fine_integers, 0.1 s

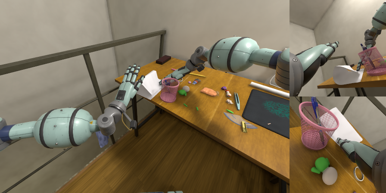R 679 -217 741, -4 -10 -99, 43 90 -11, 29, tips 55 104 74, 27 143 97, 4 153 102, -17 145 97. L 569 6 816, 76 -45 -46, -50 4 -86, 30, tips 56 -103 75, 27 -143 97, 4 -153 102, -18 -145 97. Camera 130 -3 1124, 78 -3 -62, -4 -100 0
67863,-21682,74095,-6873,-30456,1673,2939,5518,10401,7401,2668,14337,9675,449,15343,10171,-1738,14489,9750,56865,567,81569,-14011,19283,-13229,2988,5578,-10349,7482,2652,-14340,9679,434,-15334,10199,-1803,-14515,9735

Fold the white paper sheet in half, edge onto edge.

67639,-22053,73135,-6803,-30209,2389,1419,5610,10362,7402,2689,14300,9713,421,13799,11610,-1726,14394,9845,57593,984,82488,-14454,20527,-11945,3042,5557,-10295,7550,2684,-14330,9753,441,-15350,10179,-1813,-14511,9741
